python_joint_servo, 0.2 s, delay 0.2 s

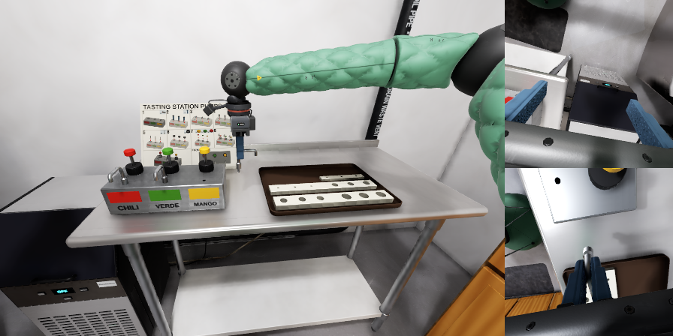R joints 122 30 -107 104 -63 84 -24, 708 -28 1102, -2 0 -100, 100 4 -2, 9. L joints 18 113 6 121 122 -98 31, 485 515 1201, 0 0 -100, 0 100 0, 110. Torso joints 555. Base. Head -6 27. Camera 151 -6 1343, 88 -9 -46, -10 -99 0
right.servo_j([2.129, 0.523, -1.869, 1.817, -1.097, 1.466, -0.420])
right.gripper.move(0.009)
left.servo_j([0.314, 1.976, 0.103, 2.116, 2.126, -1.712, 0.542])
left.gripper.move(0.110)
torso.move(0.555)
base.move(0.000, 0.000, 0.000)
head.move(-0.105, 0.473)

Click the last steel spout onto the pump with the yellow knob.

right.servo_j([2.170, 0.459, -1.891, 1.801, -1.051, 1.433, -0.086])
right.gripper.move(0.000)
left.servo_j([0.313, 1.976, 0.104, 2.117, 2.126, -1.711, 0.543])
head.move(-0.102, 0.472)
